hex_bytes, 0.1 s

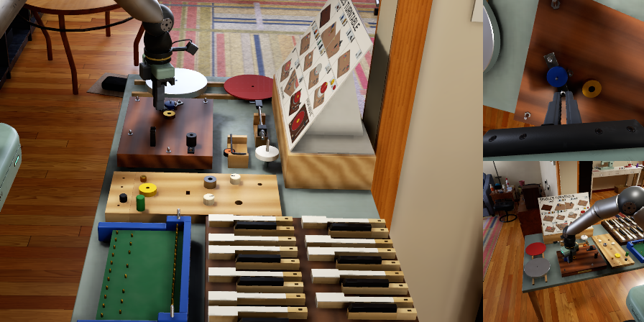R -172 847 1687, -1 100 0, 43 1 -90, 7. Base. Camera 1673, 2 51 86, 100 -5 0

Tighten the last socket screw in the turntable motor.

8017ED800806801AA3FFF800800800
